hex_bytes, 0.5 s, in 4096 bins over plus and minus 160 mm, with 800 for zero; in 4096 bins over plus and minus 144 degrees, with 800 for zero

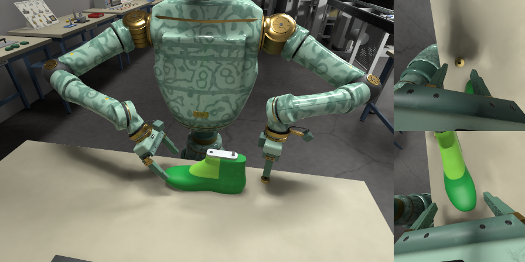R -86 521 562, 60 79 -11, -18 0 -98, 110. L 232 525 550, 0 100 0, -41 0 -91, 54. Base. Camera 597, 0 58 82, 100 0 0

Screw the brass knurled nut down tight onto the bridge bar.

801818A9B8008008000007F780BA1C800800800823800800800
